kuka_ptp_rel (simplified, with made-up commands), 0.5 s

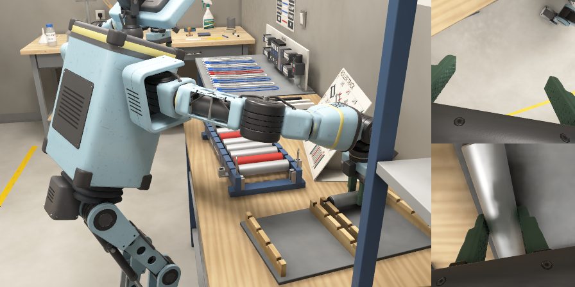R joints 117 83 -109 74 -86 77 9, 408 -663 40, 0 0 -100, -33 -94 1, 36. L joints 123 69 -74 123 109 -110 -11, 370 328 264, 0 0 -100, -93 -36 0, 110. Torso joints 446. Base. Camera -532 -1278 682, 54 74 -41, 80 -60 -2

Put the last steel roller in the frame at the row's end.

R: PTP_REL {A1 3.11, A2 1.21, A3 3.25, A4 1.43, A5 -1.86, A6 6.09, A7 0.56}
R: GRIP(26.3)
L: PTP_REL {A1 -0.02, A2 0.08, A3 0.01, A4 0.03, A5 0.00, A6 0.01, A7 -0.06}
